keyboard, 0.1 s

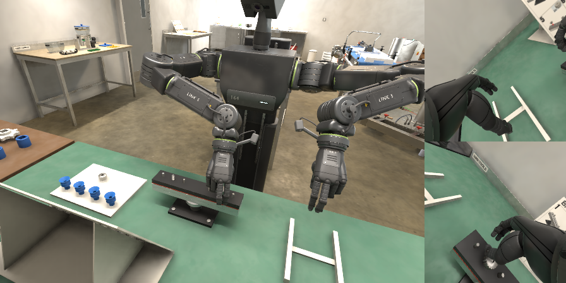R 50 427 459, 0 100 1, -16 1 -99, 23, tips 20 30 101, 20 65 105, 6 66 105, -8 34 55, -18 33 50. L 257 368 402, 0 100 0, 32 0 95, 66, tips 12 0 105, 20 -78 106, 5 -79 105, -8 -34 55, -18 -33 50. Base. Camera 537, 2 50 87, 100 -5 0

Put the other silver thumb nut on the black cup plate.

R> a1 r5 w4 q3 z12 thumb -2 -3 1 L> x1
